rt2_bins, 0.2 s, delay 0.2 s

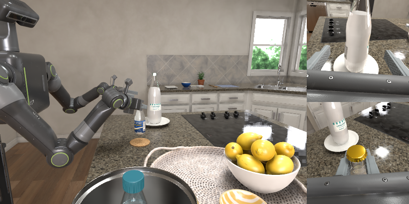R 600 7 1095, 61 72 -34, 76 -65 0, 25. L 579 320 1102, 95 -25 -17, -26 -97 0, 110. Camera 519 -894 1308, 15 97 -21, 99 -15 0

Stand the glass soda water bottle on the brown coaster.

0 128 129 123 128 128 128 255 128 128 128 128 128 128 0
